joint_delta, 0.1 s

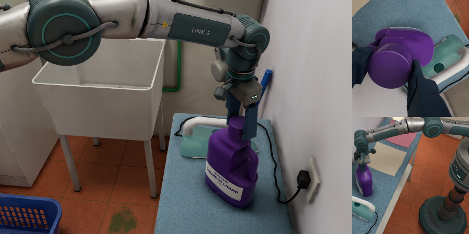R joints 16 73 37 1 68 -3, 773 -203 267, 3 1 -100, 21 98 1, 58. Torso joints 430. Camera 257 -583 808, 48 59 -65, 77 -63 0

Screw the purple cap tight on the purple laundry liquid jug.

R510527486537503490490 T499
